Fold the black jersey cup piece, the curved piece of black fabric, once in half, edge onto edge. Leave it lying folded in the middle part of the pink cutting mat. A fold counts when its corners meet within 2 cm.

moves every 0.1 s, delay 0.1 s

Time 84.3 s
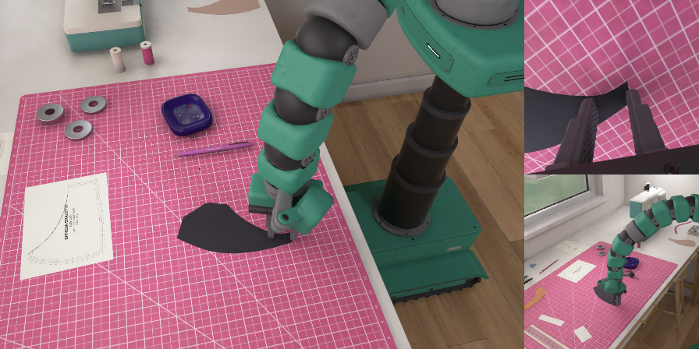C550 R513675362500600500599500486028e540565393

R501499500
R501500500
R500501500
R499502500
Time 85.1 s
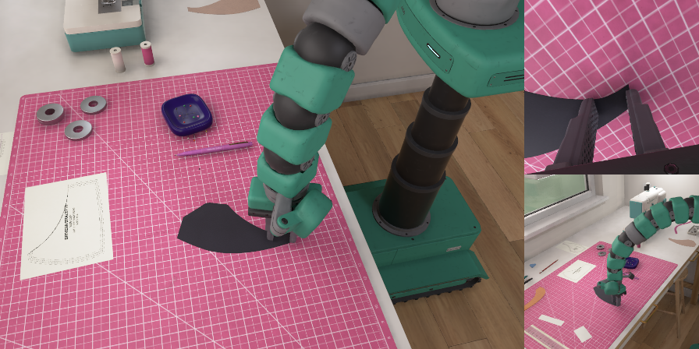C550 R513678362500600500599500486028e540567393

hold
hold
R500499500500500500495
hold
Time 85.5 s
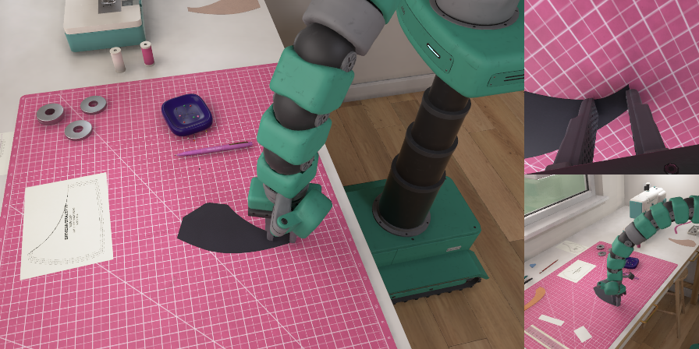C550 R513678362500600500599500486028e540567393

hold
hold
R501499500500500500497
hold
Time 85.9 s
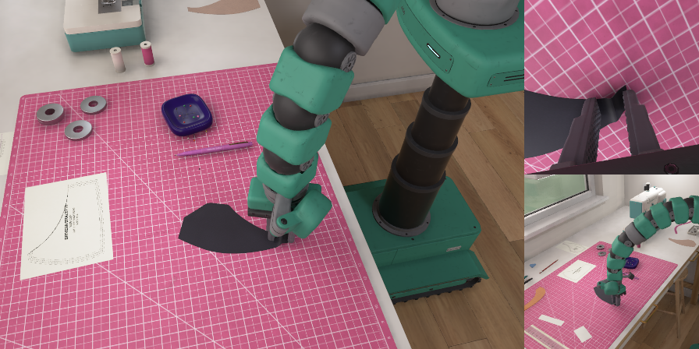C550 R512678362500600500599500486023e540567393

hold
hold
R500499500500500500496
hold
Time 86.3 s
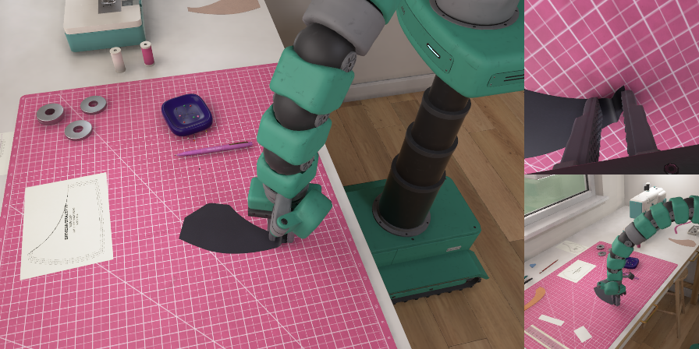C550 R513678362500600500599500486016e540567393

hold
hold
R501499500500500500497
hold
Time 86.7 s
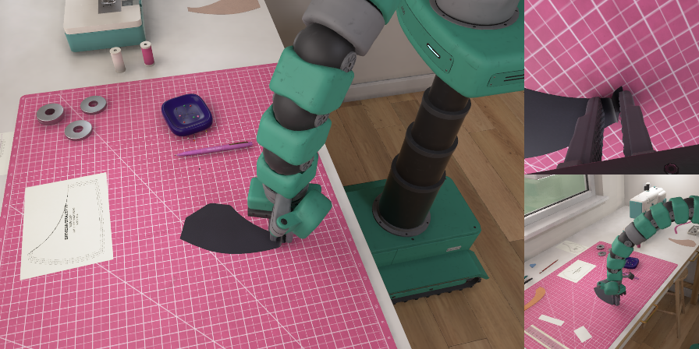C550 R512678362500600500599500486016e540567393

hold
hold
R500499500500500500496
hold
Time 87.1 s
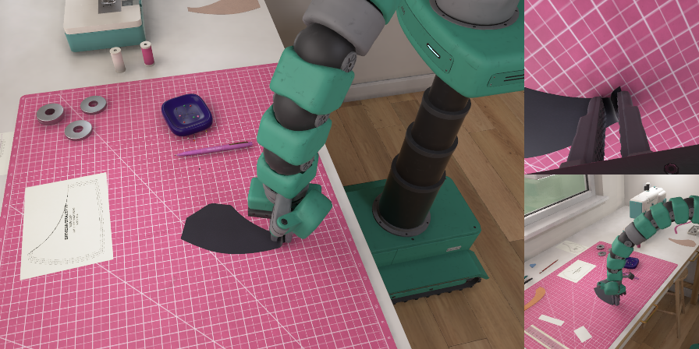C550 R512678362500600500599500486013e540567393

hold
hold
R501499500500500500497
hold
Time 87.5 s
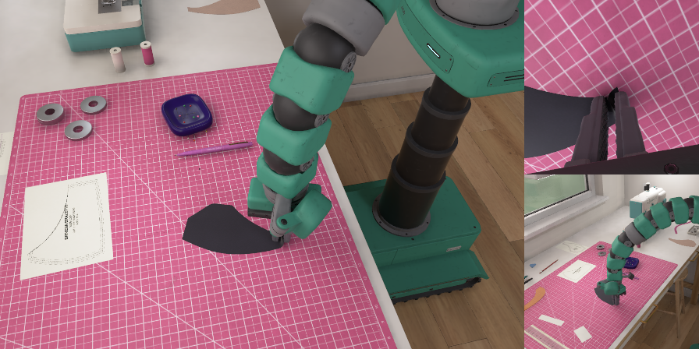C550 R512678362500600500599500486003e540567393

R501499500500500500506
hold
hold
hold
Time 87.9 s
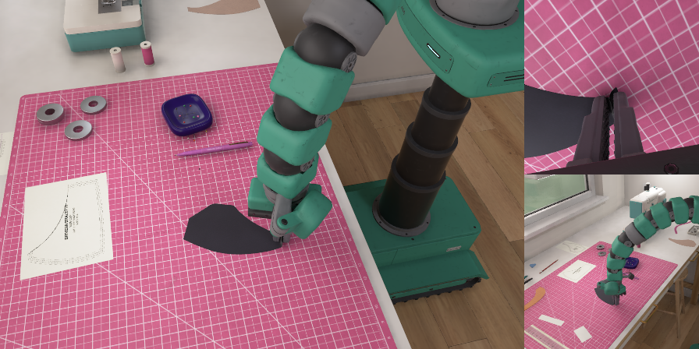C550 R513678362500600500599500486007e540567393

R500499500500500500497
hold
R500499500500500500505
hold
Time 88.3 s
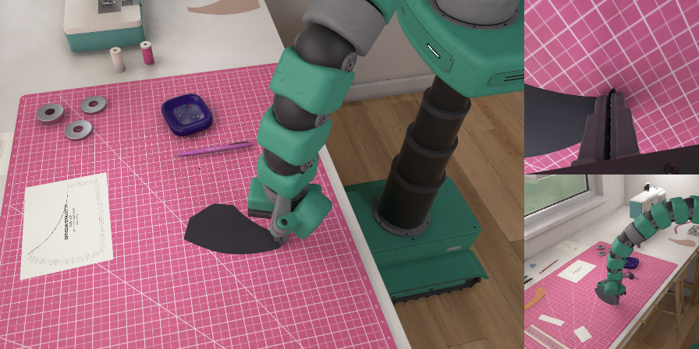C550 R513678362500600500599500486002e540567393

R500499500500500500495
hold
hold
hold
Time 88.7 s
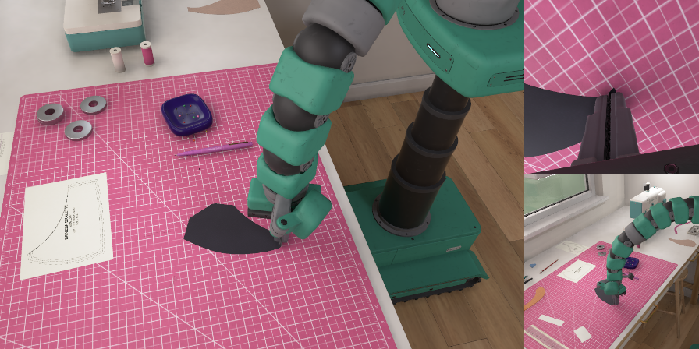C550 R512678362500600500599500486002e540567393

hold
hold
hold
hold
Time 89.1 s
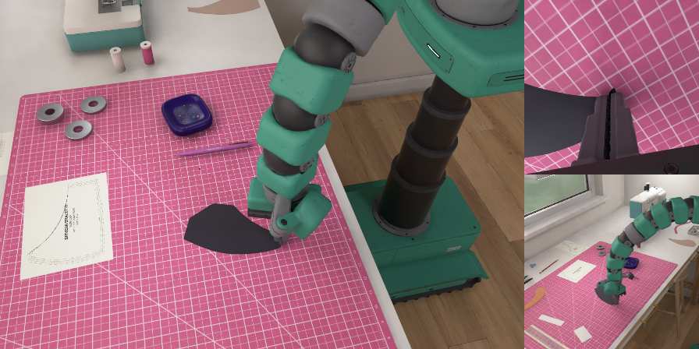C550 R512678362500600500599500486002e540567393

R500497500
R500495500
R499492500
R499490500
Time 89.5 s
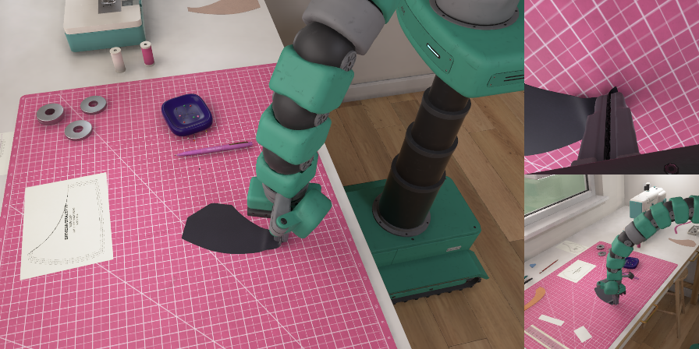C550 R512677362500600500599500486002e540567393

R498489500500499500500
R497488501
R495488501
R493487501
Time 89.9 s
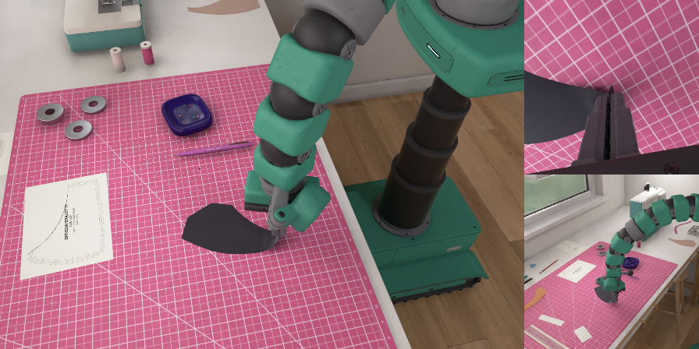C550 R511672362500600500599500487002e540564394

R492487501
R492487501500499500500
R491488501
R490489501
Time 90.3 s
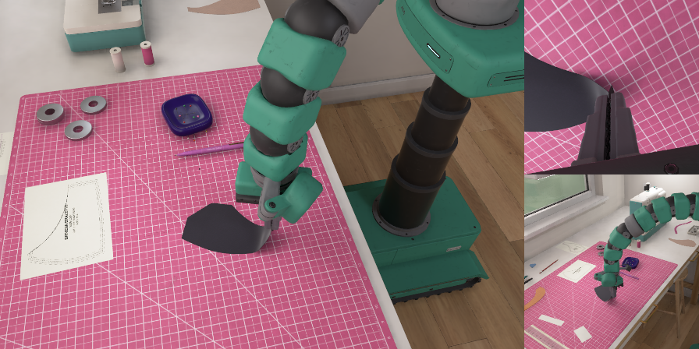C550 R508668362500600500599500488002e538562395

R489490502500499500500
R489491502
R489492502
R489493500
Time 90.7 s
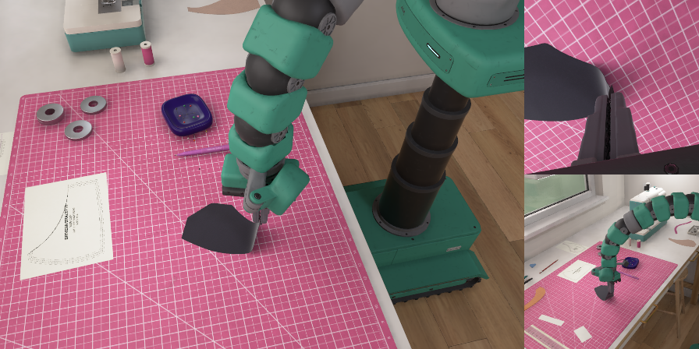C550 R503664363500600500599500489002e536560397

R489493500500499501500
R489494500
R490495501500499500500
R491497502
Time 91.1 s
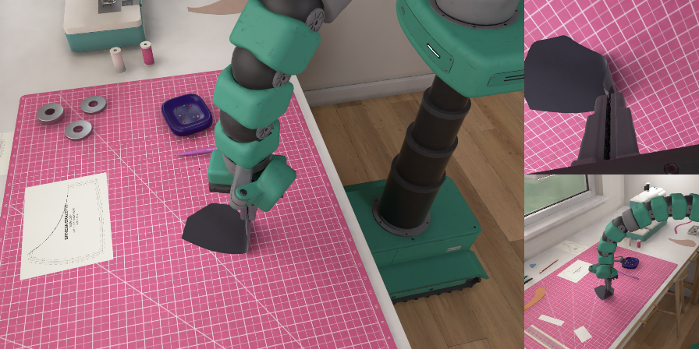C550 R498662363500600500599500490002e533561397

R494498501
hold
hold
hold
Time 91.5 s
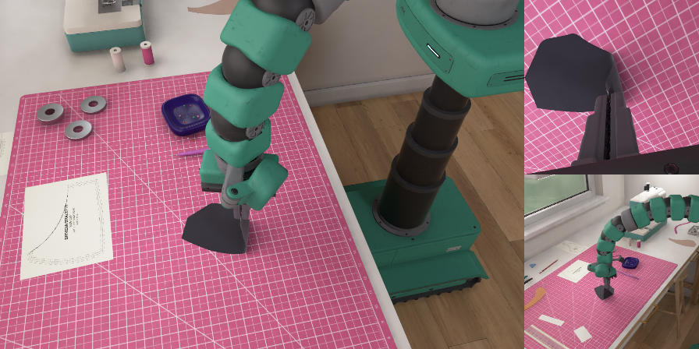C550 R495662363500600500600500490002e532562398

R498497500
R495498501
R493499501
R491501501
R490503502
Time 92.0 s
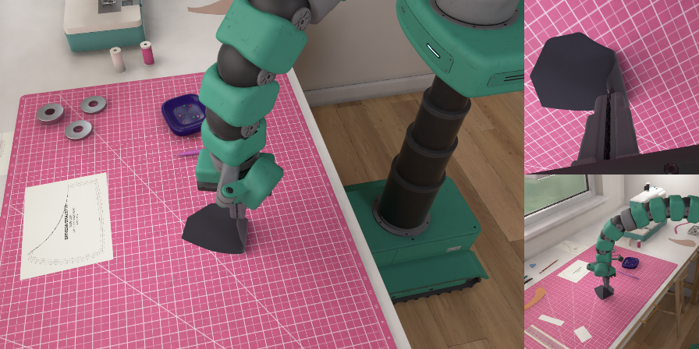C550 R494662363500600500600500490002e530563398

R490506503500499500500
R490506503
R489505502
R489505502
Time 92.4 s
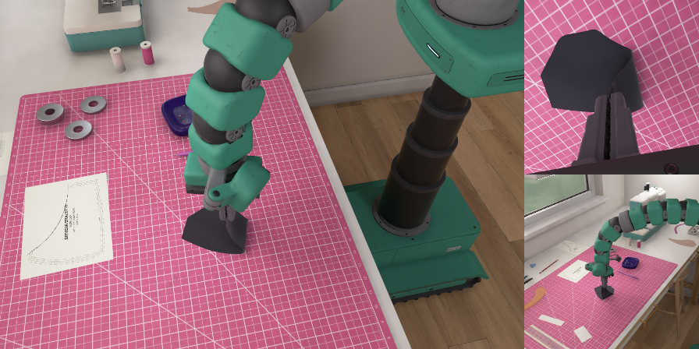C550 R489665364501600500600499491002e527567398

R490506501
R491507501
R491507501
R492506502
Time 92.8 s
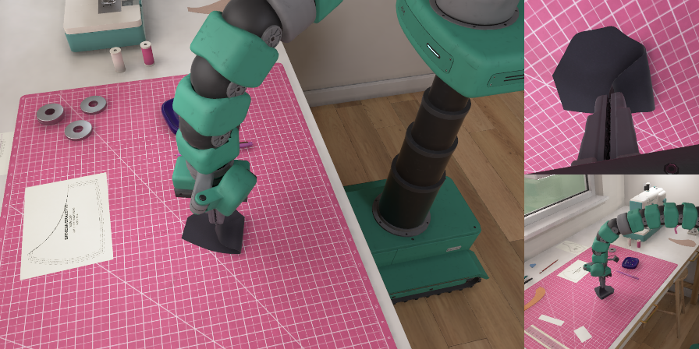C550 R484668364501600500600499491002e524572399

R493504501500499501500
R494503500
R496504500
R498504501
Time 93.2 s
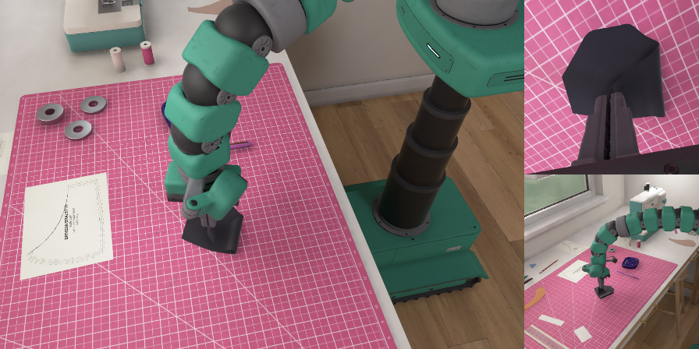C550 R481671365500600500600500492002e522576399

R499502501
hold
hold
hold
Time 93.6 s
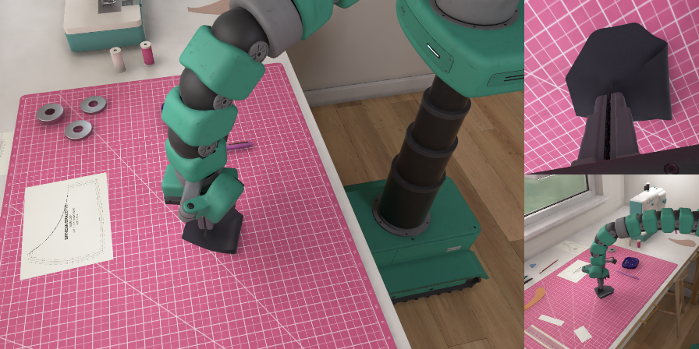C550 R480672365500600500600500492002e521578399

R500500501
R499503501
R499504501
R498504501
R498503500
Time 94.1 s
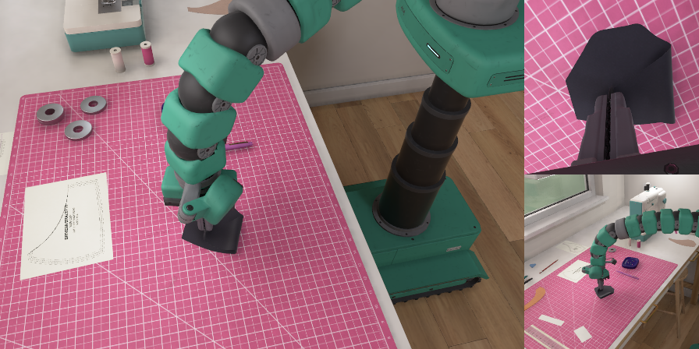C550 R479674365500600500600500492002e521579399

R497502500
R498501500
R499500501
hold
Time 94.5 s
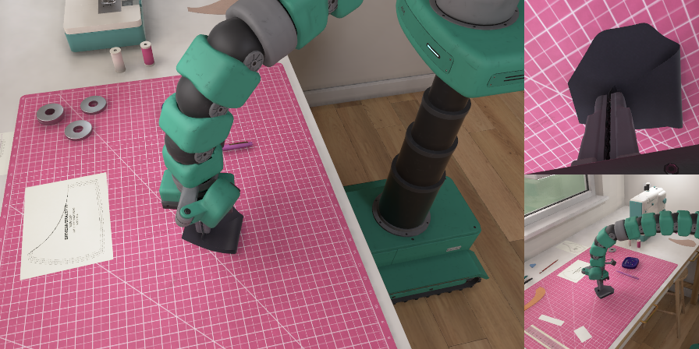C550 R478676365500600500600500492002e520582399

hold
hold
hold
R499498500
R498498499
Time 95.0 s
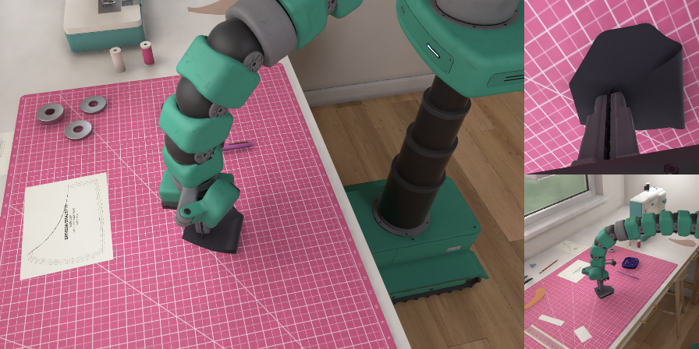C550 R478676365500600500600500492002e520582399

R498498500
R499498500
hold
R500499500
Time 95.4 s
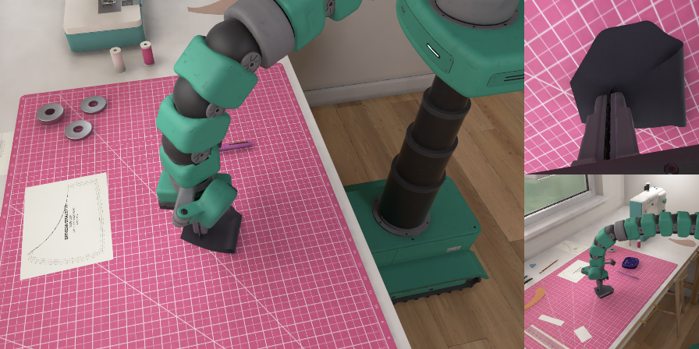C550 R477676365500600500600500492002e520583399

hold
hold
R500498501500500500515
R498498501500500500510
R498498501
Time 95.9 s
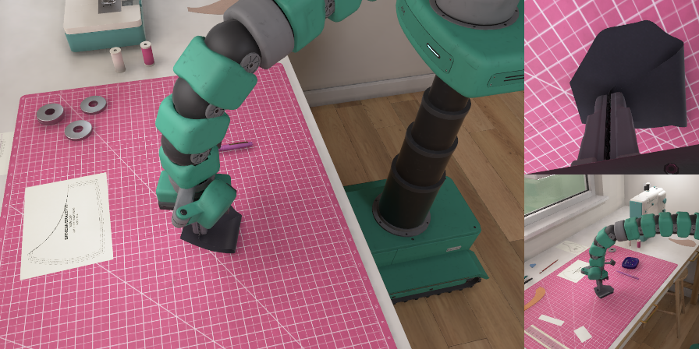C550 R477676365500600500600500492002e519583399

R498498500500500500503
R498498500
R497498501500500500518
R496497501
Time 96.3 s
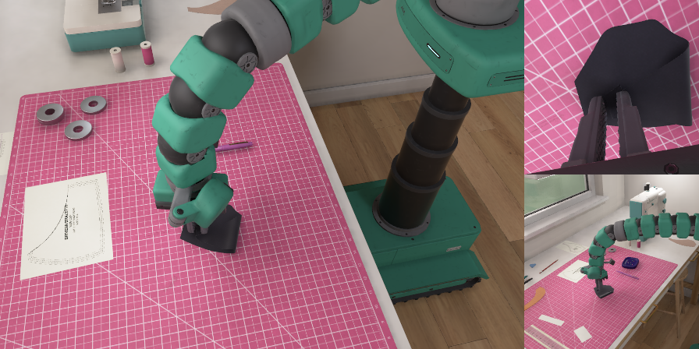C550 R476676365500600500600500492012e519584399

R496497500499500500510
R496497500
R496497500500500500508
R497498500
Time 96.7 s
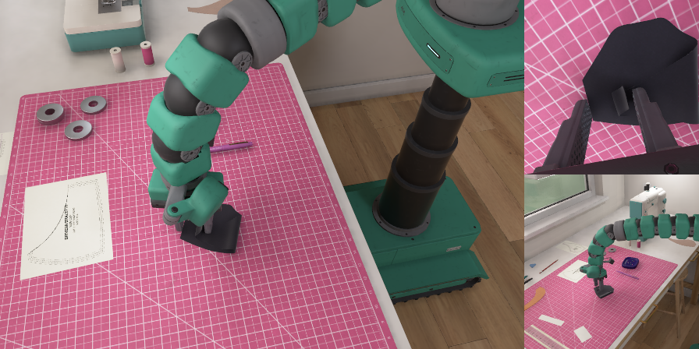C550 R474676366500600500600500492040e518585400

R498499500
hold
hold
hold
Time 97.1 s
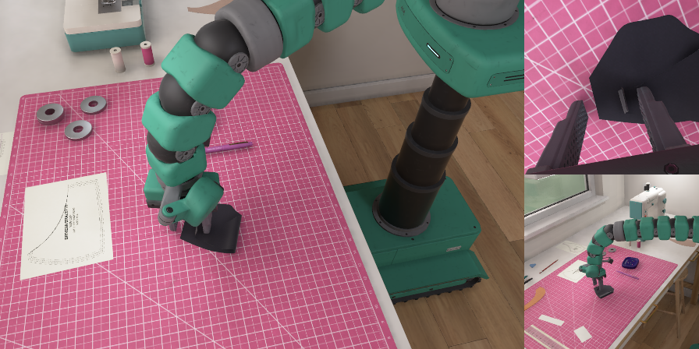C550 R473676366501600500600499492048e517587400

hold
hold
hold
R500495501
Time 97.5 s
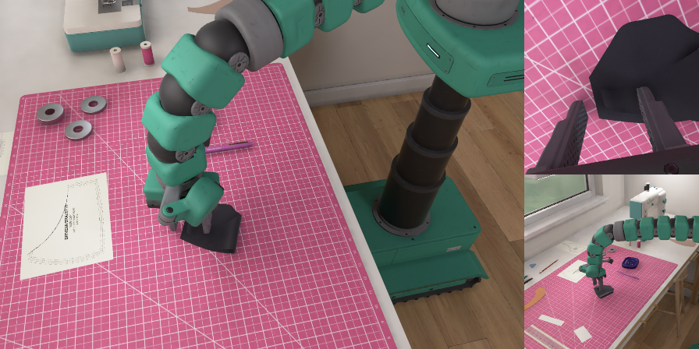C550 R473676365500600500600500492048e517587400

R500493501
R501490501
R502488500500500500510
R502484501e505489498
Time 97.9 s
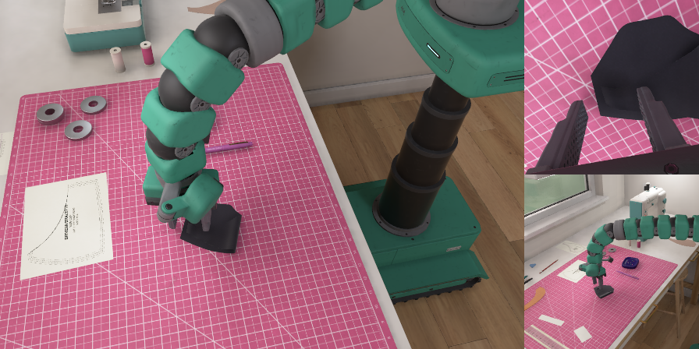C550 R472674366500600500600500492048e517585400

R503482501500500500517
R505480501
R506479502501500500512
R508475501
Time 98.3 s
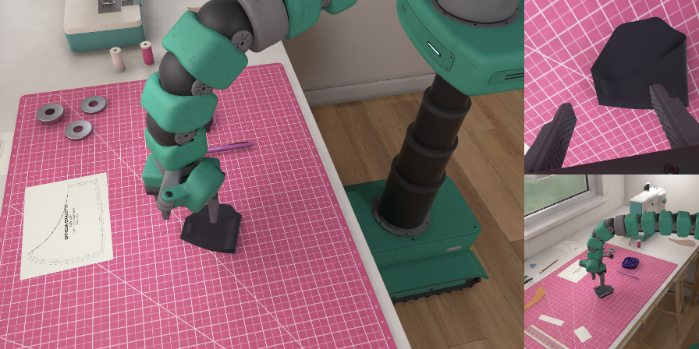C550 R473667366500600500600500492070e519579400

R509474502500500500512
R510477503
R510478503500500500510
R508480502
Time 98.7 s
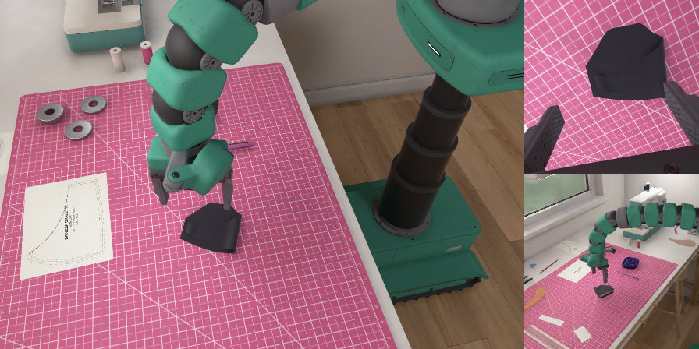C550 R477658367500600500600500492094e522568401

R506484502501500499506
R505488501
R503490501500500500500
R502493501
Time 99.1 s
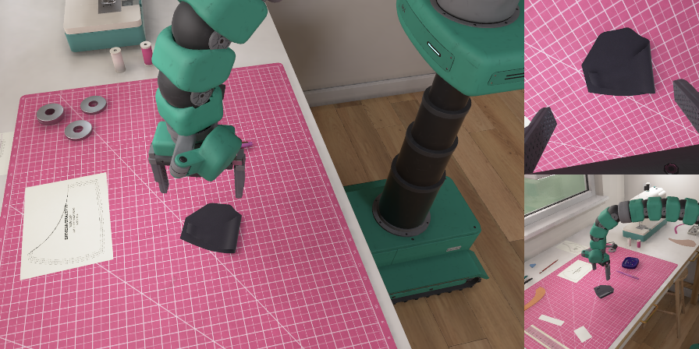C550 R480652367500600500600500492110e524562402

hold
hold
hold
hold
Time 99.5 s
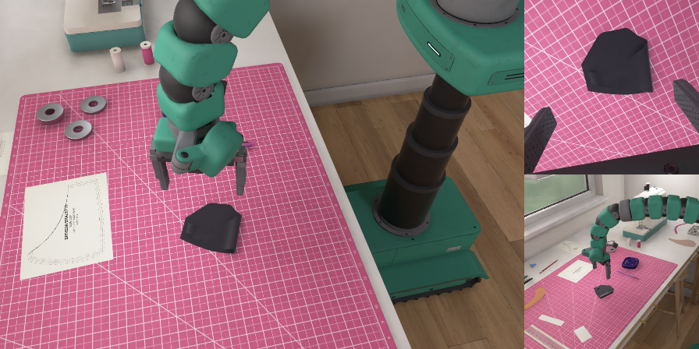C550 R480650368500600500600500492110e524561402

hold
hold
hold
hold
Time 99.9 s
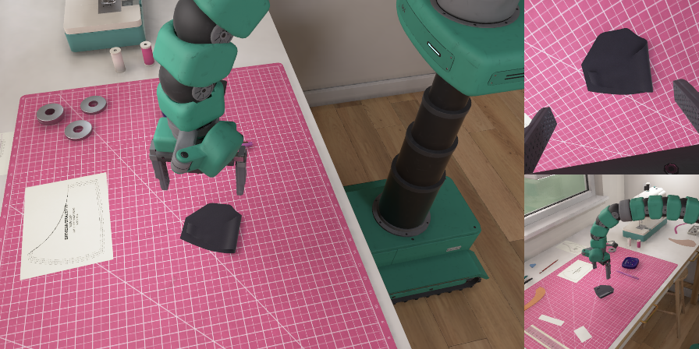C550 R480650368500600500600500492110e524561402

hold
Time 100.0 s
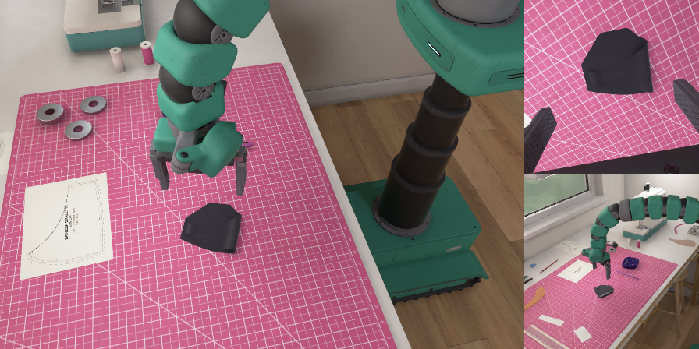C550 R480650368500600500600500492110e524561402

hold
hold
hold
hold
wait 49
done
